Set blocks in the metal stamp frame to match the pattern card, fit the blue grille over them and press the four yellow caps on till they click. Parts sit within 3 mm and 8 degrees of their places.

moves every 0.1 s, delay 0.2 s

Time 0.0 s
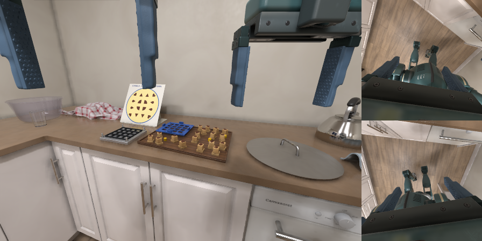C517 R535511302500600500600500499110e588484257 L476503288500600500600500500110e417480255 E500517

hold
R500498500 L500498500
R500493500e500493500 L500494500e500493500
R500487500e500486500 L500487500e500486500
R500482500e500481500 L500481500e500481500
R500477500e499479500 L500476500e501480500
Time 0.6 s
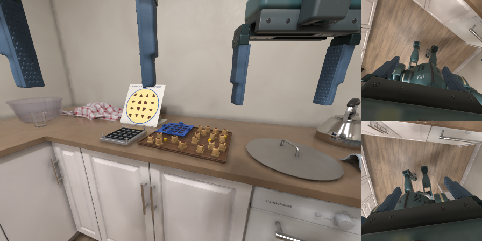C517 R535510302500600499600500499110e588485257 L476503288500600500600501500110e417481255 E500517

R500475500e498478500 L500475500e502479501
R500476500e499479500 L500476500e501479501
R500478500e500479501 L500479500e501479500
R500479500e500479500 L500480500e500479500
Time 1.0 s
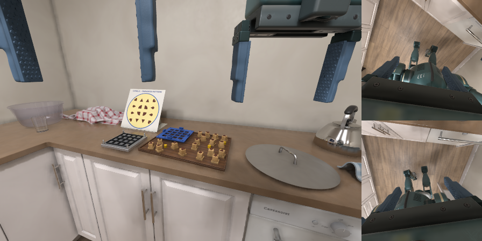C517 R535509302500600499600500499110e588485257 L476501288500600500600500500110e417481255 E500517

R500480500e500479500 L500480500e500479500
R500479500e500479500 L500479500e500479500
R500480500e500480500 L500479500e500479500
R500480500e500480500 L500480500e500480500
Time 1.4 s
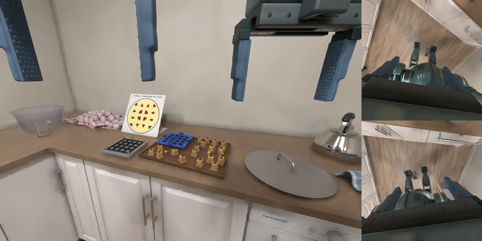C517 R535509302500600499600500499110e588485257 L476501289500600500600500500110e418481255 E500517

R500481500e501480500 L500481500e500480500
R500480500e500480500 L500480500e500479500
R500480500e500480500 L500480500e500480500
R500480500e500480500 L500481500e500480500
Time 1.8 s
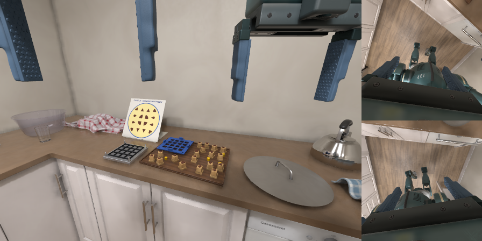C517 R535509302500600500600500499110e588485257 L476501289500600500600500500110e418481255 E500517

R500483500e501480500 L500483500e499480500
R500488500e503482500 L500488500e497482500
R500494500e502490500 L500494500e498490500
hold
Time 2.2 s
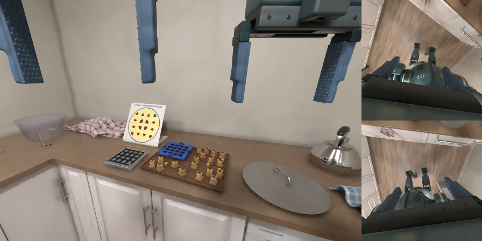C517 R535510302500600500600500499110e588485257 L476502288500600500600500500110e417481255 E500517

hold
hold
hold
B501500498
B507502490
